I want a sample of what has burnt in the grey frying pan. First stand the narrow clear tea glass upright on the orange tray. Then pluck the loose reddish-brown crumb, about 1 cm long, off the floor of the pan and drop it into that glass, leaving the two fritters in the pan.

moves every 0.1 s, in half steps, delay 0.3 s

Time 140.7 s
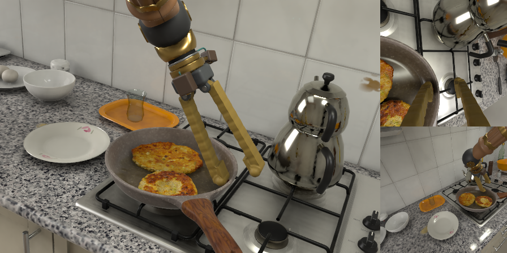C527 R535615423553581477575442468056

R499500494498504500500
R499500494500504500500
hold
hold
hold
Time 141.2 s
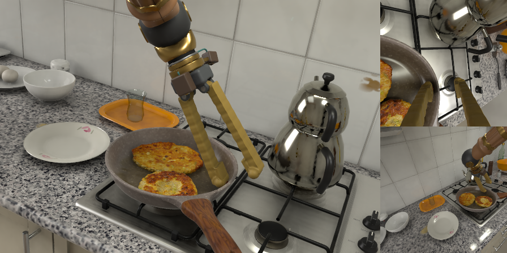C527 R535615422553581475573442464056

hold
R500502500498496500500
R500504500
hold
R502504500
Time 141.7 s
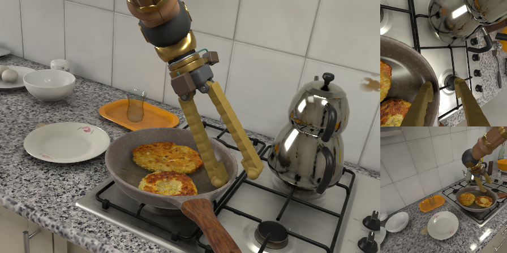C527 R534615422553581475573442465056

R500504500
R500504500
hold
R500504500
hold
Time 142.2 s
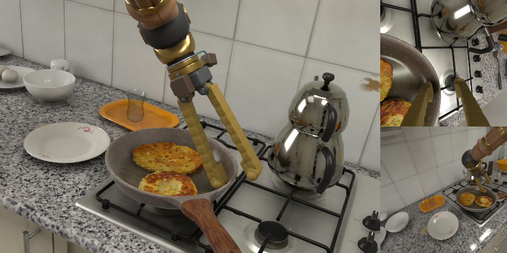C527 R534616422553581475574442466056

R500502500
R500502498
R500504498
R502502500
hold
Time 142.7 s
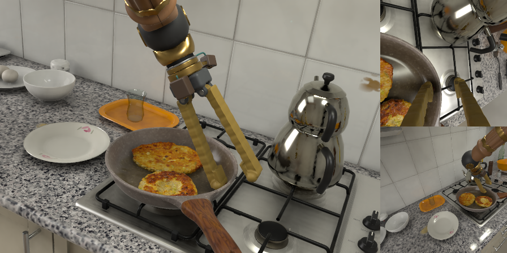C527 R534617422553581475574441466056

hold
hold
hold
R502498502500498500500
R504498504
R504498504502496500500
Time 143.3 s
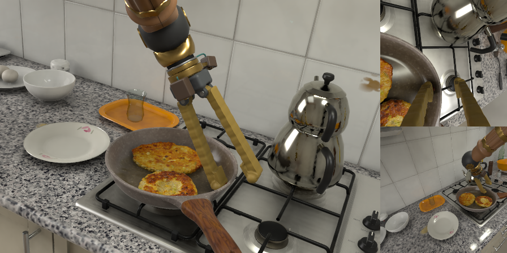C527 R534617422553581475574441466056

R504498504
R504498502500496498500
R504500502500496500500
R504498504500496500500
R504498504500496500500
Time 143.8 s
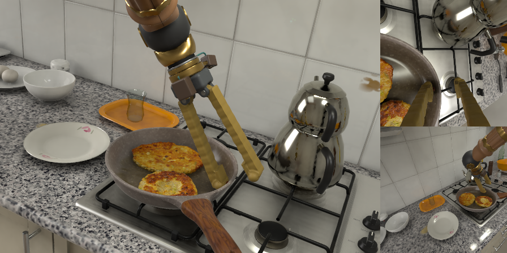C527 R535617423554581477574442467056

R504498504500494500500
R504498504
R504498504500496500500
R503498506500496500500
R503498506500496500500
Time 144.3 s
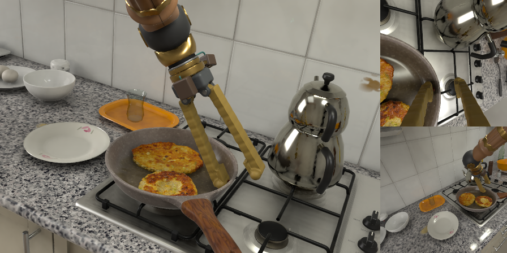C527 R536617424554581479576442471056

R504500504500496500500
hold
hold
hold
R500500498500500498486
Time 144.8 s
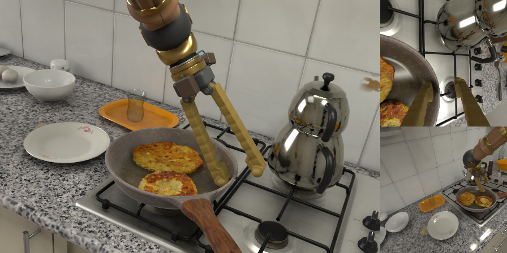C527 R537616425555582481577442474056

hold
R502500500
hold
hold
hold
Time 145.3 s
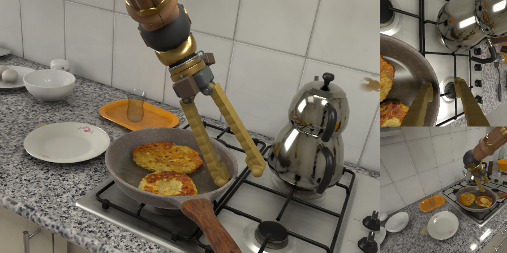C527 R537616425555581481577442474056

hold
hold
hold
hold
hold
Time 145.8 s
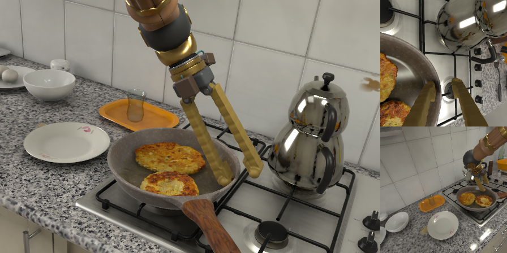C527 R537616425555581481577442474043

hold
R500500500500500500485
hold
hold
hold
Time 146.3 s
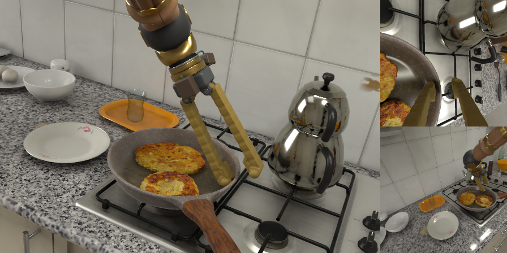C527 R537616425555581481577442474043

hold
hold
hold
R502500498
hold
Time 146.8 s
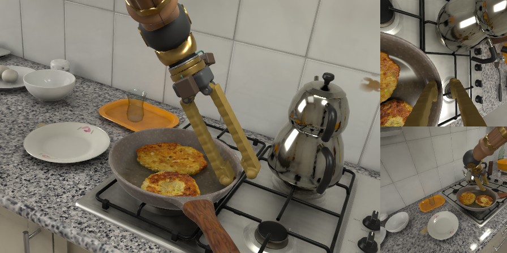C527 R537616426555581481577442474028

hold
hold
R502500500500500500488
hold
hold
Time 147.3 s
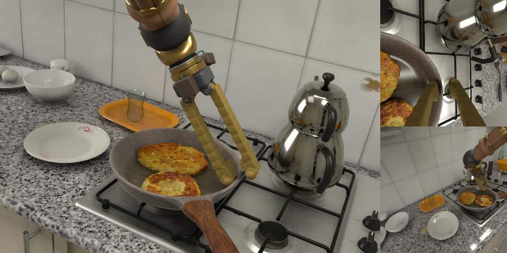C527 R537616425555581481577442474028

hold
hold
hold
hold
hold
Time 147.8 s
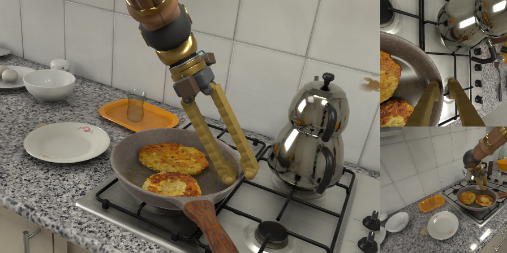C527 R537616426555581481577442474017

hold
hold
hold
hold
hold
R500500498500500498493
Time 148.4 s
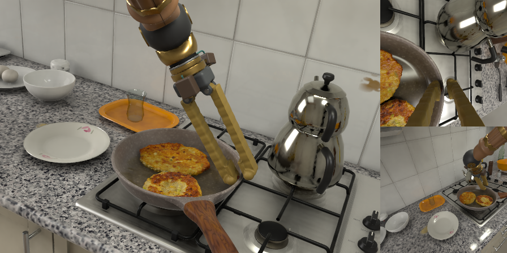C527 R537616425555582481577442474017

hold
hold
hold
hold
hold
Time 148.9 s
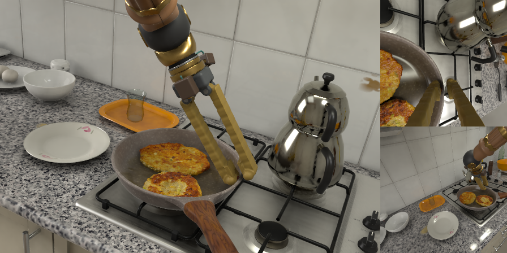C527 R537616425555581481577442473016

R502500500500500500496
hold
hold
hold
hold
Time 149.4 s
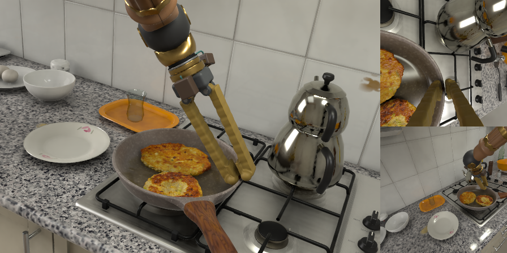C527 R537617425555581481577442473004

hold
R502498500
R500496500
R498494500
R496494500
R496492502
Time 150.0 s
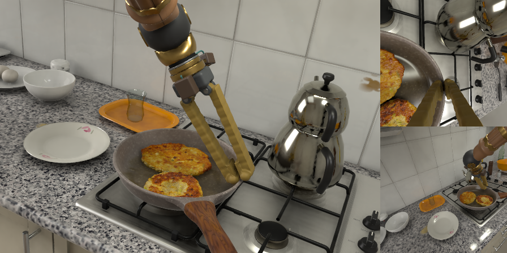C527 R537616425555581481577442473004

R494490501
R494490501
R494490501
R496494502
hold
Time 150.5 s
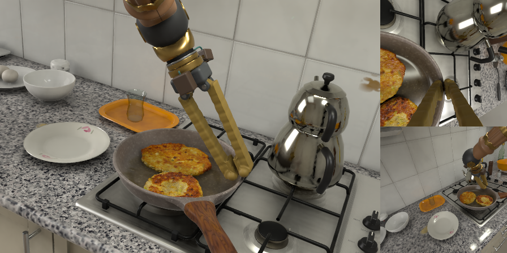C527 R535614426555581481577442473004

hold
hold
R483492513502498504500
R464486527505496506500
R446480546511494511500
R437482561513492515500
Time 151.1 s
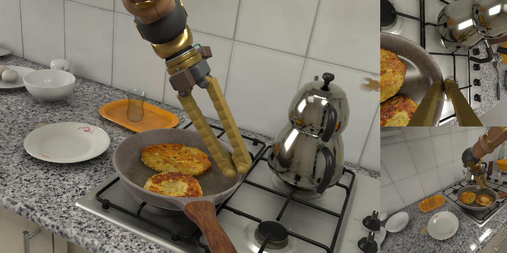C527 R533613427554582482578443474004

R437488575515492515500
R443496583515492515500
R445498586515492517500
R446498588517492517500
R448500588517492517500
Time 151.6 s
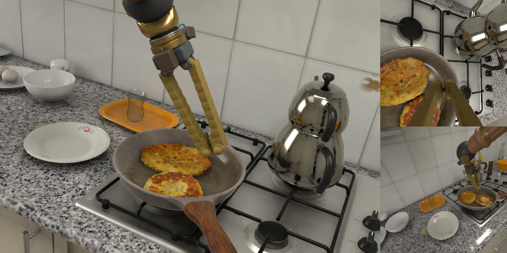C527 R518609444546589494585455473004

R448500588517490517500
R446498590517490517500
R444498590517492515500
R444500590517492515500
R446500588517490517500
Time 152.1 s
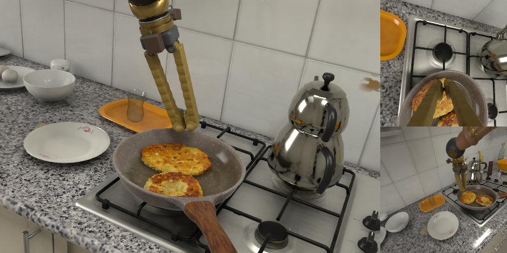C527 R503609468532594509592471475004

R446502588517490517500
R446500590517492517500
R446500590517492517500
R446502590517490515500
R449502586515492513500
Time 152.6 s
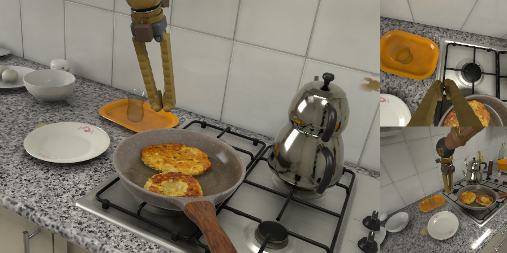C527 R490609490519596522597486478004

R453506578511494511500
R462506565
R473506552
R481504537
R486506525
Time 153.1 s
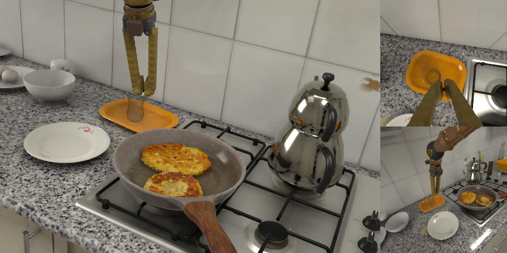C527 R476610513507594532599499483004

R493502513
hold
R500498500504500500500
hold
hold
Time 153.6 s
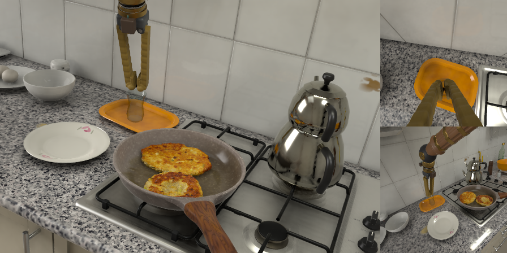C527 R472611520506594533599499484004

hold
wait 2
R502498500498500500500
hold
R500498500
hold
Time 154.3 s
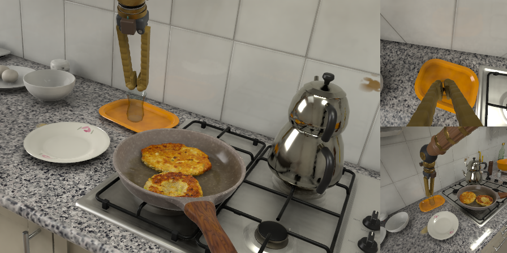C527 R472611520506594534599499484004

hold
R500504500
R500508500
R500508500
R500504502
hold
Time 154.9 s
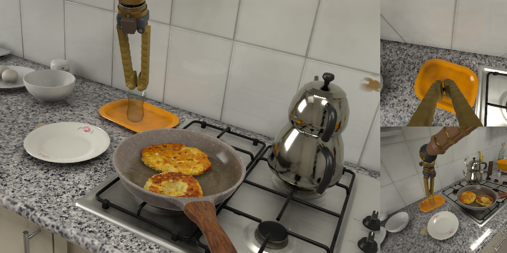C527 R473612520506594534599499484004

R500500500
hold
hold
R500500500500500500516
hold
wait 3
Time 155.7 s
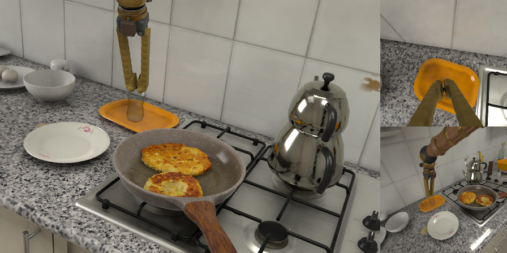C527 R473613521506594534599499484004

hold
hold
hold
hold
hold
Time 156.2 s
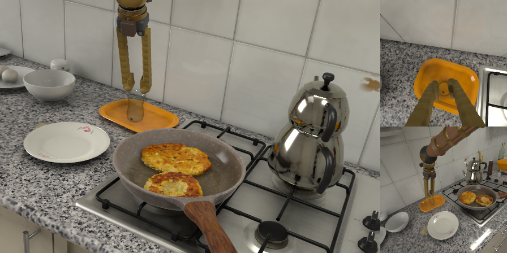C527 R473613521506594534599499484022

R499476486500500500540
R497454468500500500540
R493450445500500500540
R490462427500500500540
R489466419500500500540
R489474417498500502540
R490482429498500502540
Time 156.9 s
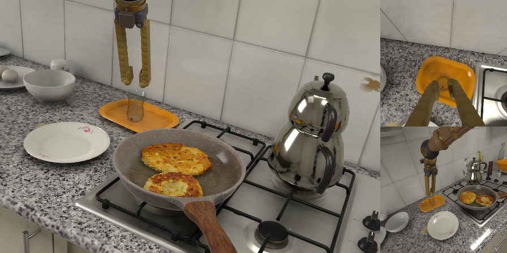C527 R471604510506594535599499484030

R491484445498500500533
R495492469
R499498490
hold
R500498500
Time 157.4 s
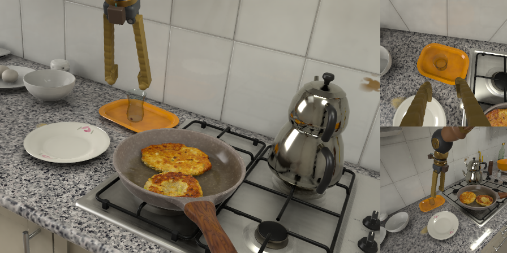C527 R469598493506593535599499484074

hold
hold
hold
hold
hold
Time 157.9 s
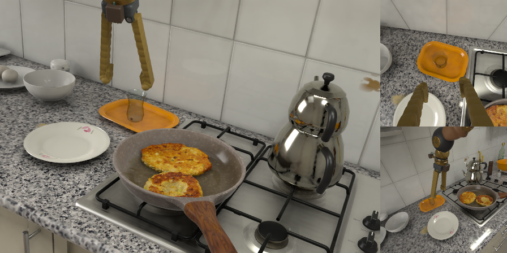C527 R469599493506594534599499484080

hold
hold
hold
hold
hold
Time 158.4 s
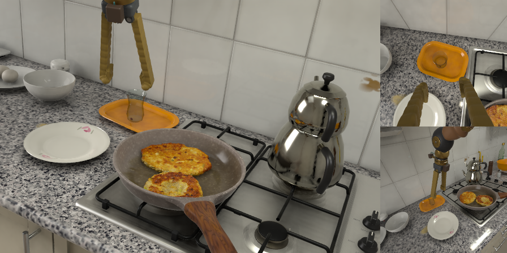C527 R469599493506594534599499484080

hold
hold
hold
hold
hold
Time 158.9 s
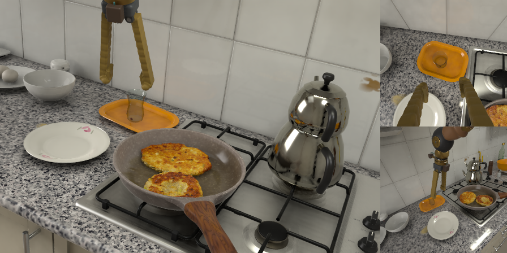C527 R469599493506594534599499484080

done
